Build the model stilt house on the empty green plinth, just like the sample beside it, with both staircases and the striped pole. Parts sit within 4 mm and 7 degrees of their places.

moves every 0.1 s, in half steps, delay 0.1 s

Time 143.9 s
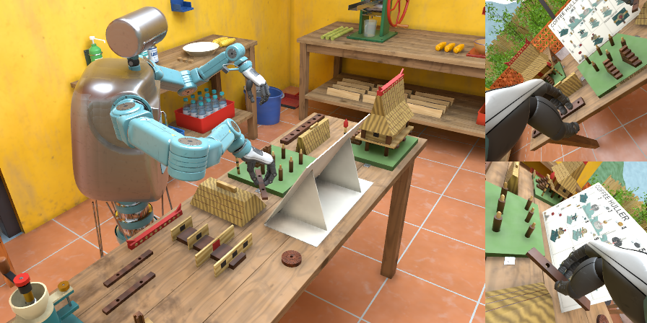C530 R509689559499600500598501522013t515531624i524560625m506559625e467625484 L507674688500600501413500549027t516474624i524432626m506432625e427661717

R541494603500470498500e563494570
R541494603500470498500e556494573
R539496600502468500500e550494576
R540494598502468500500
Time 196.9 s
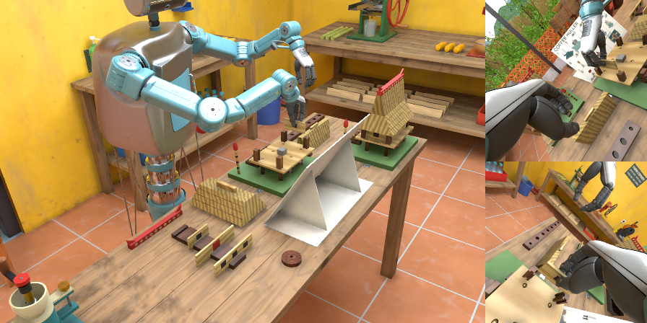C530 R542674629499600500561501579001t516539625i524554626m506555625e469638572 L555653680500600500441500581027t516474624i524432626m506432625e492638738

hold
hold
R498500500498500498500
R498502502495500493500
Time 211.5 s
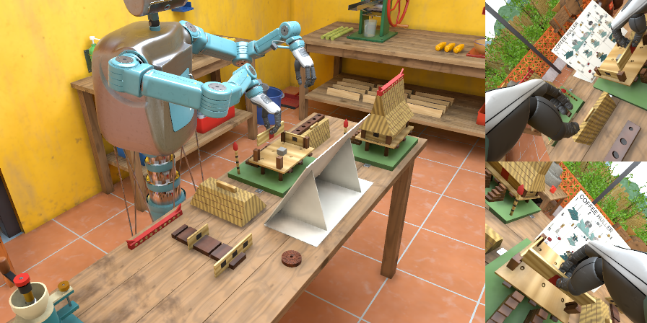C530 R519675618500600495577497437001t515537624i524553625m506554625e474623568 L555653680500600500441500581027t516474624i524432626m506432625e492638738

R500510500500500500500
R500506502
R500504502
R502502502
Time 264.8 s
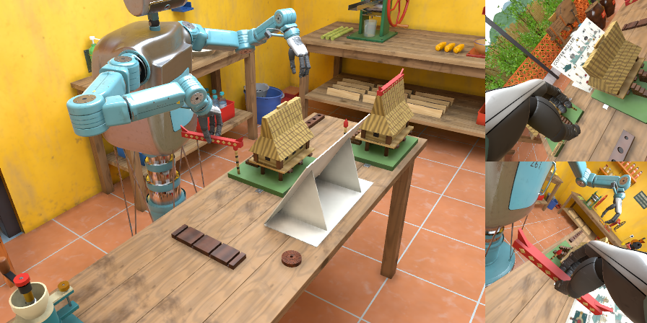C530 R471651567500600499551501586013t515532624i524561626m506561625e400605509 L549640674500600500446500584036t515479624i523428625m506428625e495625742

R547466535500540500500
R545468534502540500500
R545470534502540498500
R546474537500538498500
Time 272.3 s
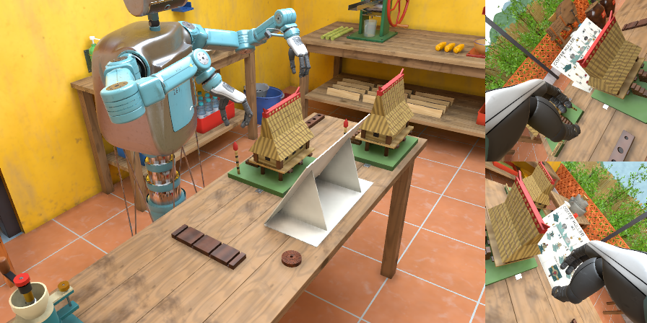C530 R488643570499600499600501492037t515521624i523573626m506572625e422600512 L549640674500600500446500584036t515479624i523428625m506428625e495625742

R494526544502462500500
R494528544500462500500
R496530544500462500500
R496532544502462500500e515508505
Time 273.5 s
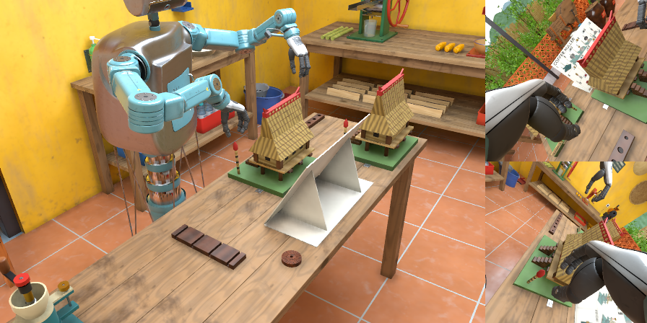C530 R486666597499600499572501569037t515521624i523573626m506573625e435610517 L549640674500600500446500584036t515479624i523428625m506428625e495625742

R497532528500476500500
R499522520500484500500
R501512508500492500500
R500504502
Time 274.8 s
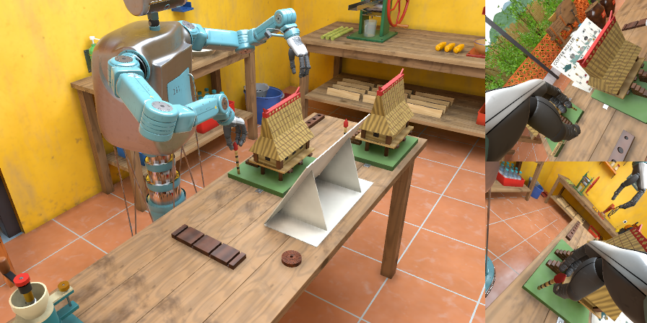C530 R485682603499600500561500580018t515530624i524563626m506563626e439618520 L549640674500600500446500584036t515479624i523428625m506428625e495625742

R500502500t500501500i500496500m500497500
R500500500t500503500i500495500m500495500
R504500503t500503500
R507500505t500502499m500500499
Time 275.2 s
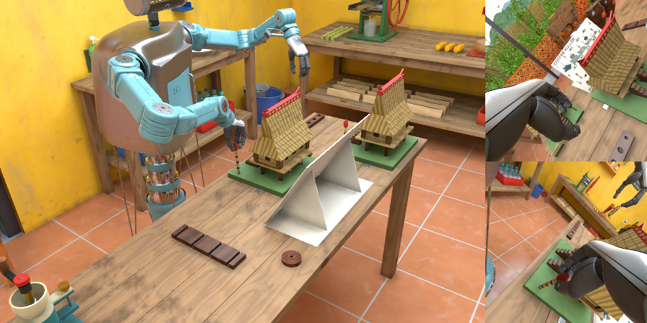C530 R485682603500600500561500580013t515532624i524560626m506560626e440618520 L549640674500600500446500584036t515479624i523428625m506428625e495625742

R509500506t500506498i500497498m500499498
R507500505t501509497i499495498m500497498
R506500503t501507498i499496498
Rt501505499i499497499
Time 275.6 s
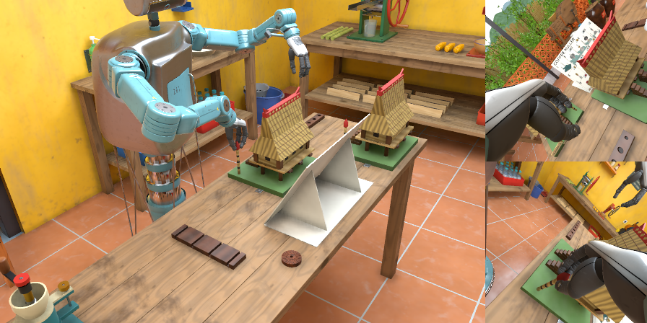C530 R487682604500600500561500580011t515534624i524559625m506560624e441619521 L549640674500600500446500584036t515479624i523428625m506428625e495625742

hold
hold
R500502500t500503500i500498500m500499500
Rt500500499i500499500m500501500
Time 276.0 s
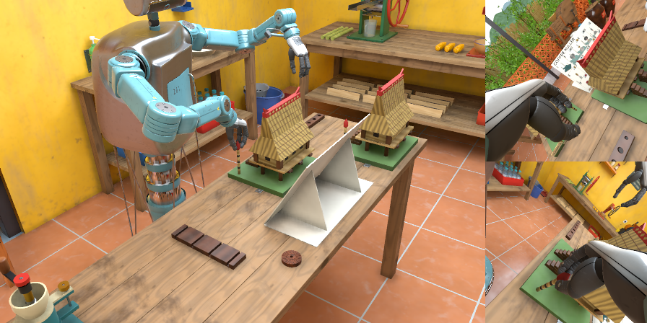C530 R487682604500600500561500580011t515533624i524559625m506560624e441619521 L549640674500600500446500584036t515479624i523428625m506428625e495625742

R498502500t500499500i500501500
R498502500t500498500i500502500m500502500
Rt500498500i500503500m500503500
R500498500t500497500i500503500m500503500
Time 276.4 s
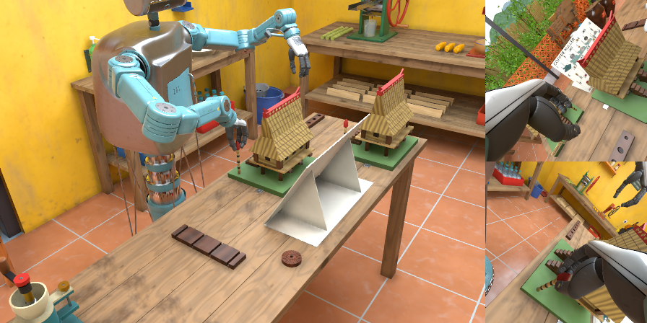C530 R487683604500600500561500580015t515531624i524561626m506562625e441619521 L549640674500600500446500584036t515479624i523428625m506428625e495625742

R502478500t500491500i500510500m500508500
R502452498t500487501i500514500m500512501
R501426496m500511501
R497410491t500494500e494442489
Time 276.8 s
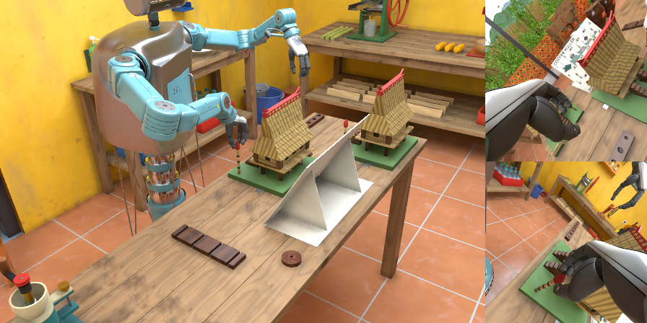C530 R487676604500600500561500580036t515521624i524573626m506572625e441614520 L549640674500600500446500584036t515479624i523428625m506428625e495625742

R485416467e466446476
R474436441e433460464
R463462420
R457482411
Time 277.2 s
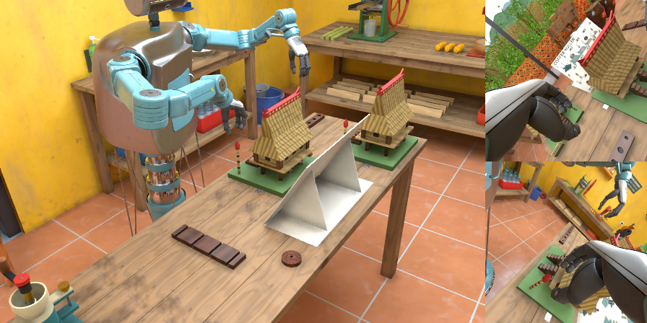C530 R483661595500600500561500580043t515518624i524576626m506576626e428605514 L549640674500600500446500584036t515479624i523428625m506428625e495625742

R455494407
R455498407
R458498413
R463498422
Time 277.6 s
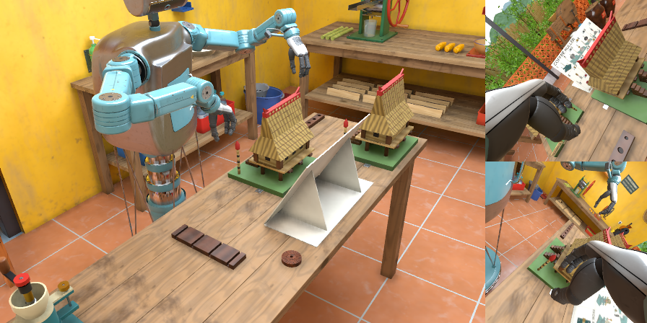C530 R474659576500600500561500580043t515518624i524576626m506576626e404606509 L549640674500600500446500584036t515479624i523428625m506428625e495625742

R472498442
R481498460
R489500480
hold
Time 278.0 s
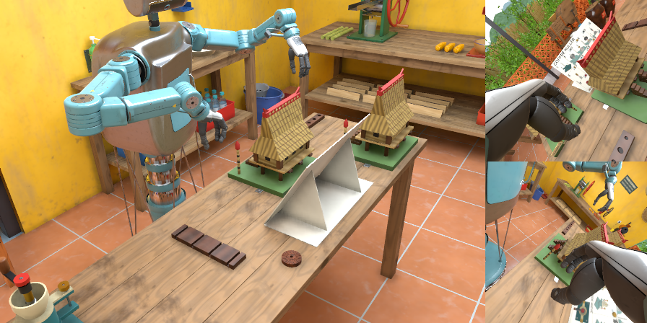C530 R469658565500600500561500580043t515518624i524576626m506576626e394606510 L549640674500600500446500584036t515479624i523428625m506428625e495625742

hold
hold
hold
hold
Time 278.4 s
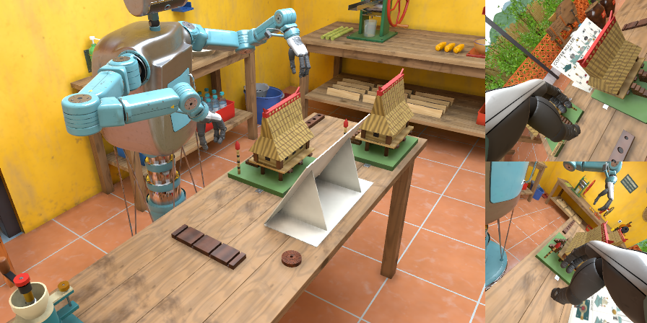C530 R468659565500600500561500580043t515518624i524576626m506576626e394606510 L549640674500600500446500584036t515479624i523428625m506428625e495625742

hold
hold
hold
hold
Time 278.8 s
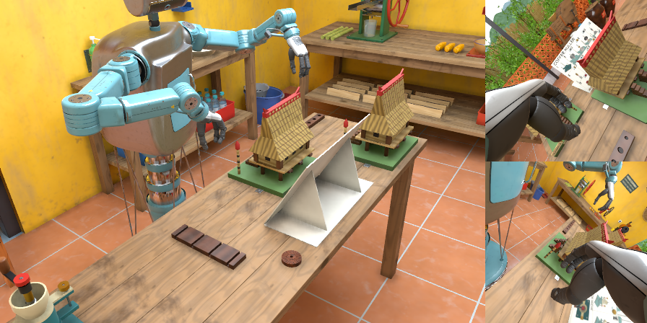C530 R468659565500600500561500580043t515518624i524576626m506576626e394606510 L549640674500600500446500584036t515479624i523428625m506428625e495625742

done
